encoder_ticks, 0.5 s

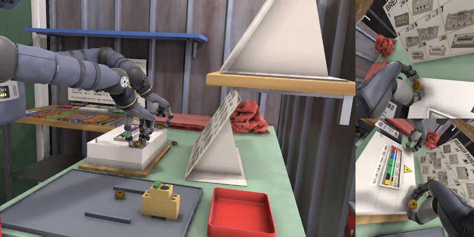R joints 100 32 -105 93 96 -43 3, 573 -32 925, 0 0 -100, 53 85 0, 34, tips 15 22 124, 23 71 125, 6 71 125, -10 40 66, -22 39 60. L joints 103 44 -110 101 60 -77 92, 608 239 923, 0 0 -100, -88 -48 0, 33, tips 15 -23 124, 24 -71 125, 6 -71 125, -10 -40 66, -22 -40 59. Torso joints 626. Base. Camera 774 -968 1192, -8 98 -19, 99 9 5
3184,2407,854,3106,3143,1559,2080,34,15,22,124,23,71,125,6,71,125,-10,40,66,-22,39,60,3226,2545,800,3196,2727,1177,3095,33,15,-23,124,24,-71,125,6,-71,125,-10,-40,66,-22,-40,59,626,0,0,2048

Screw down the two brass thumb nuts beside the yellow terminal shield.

3008,2286,1128,2793,3363,1149,1280,28,15,27,124,23,66,125,6,66,125,-10,40,66,-21,39,60,3186,2363,823,2966,2885,870,3533,28,15,-27,124,24,-67,125,6,-66,125,-10,-40,66,-22,-40,59,627,0,0,2048
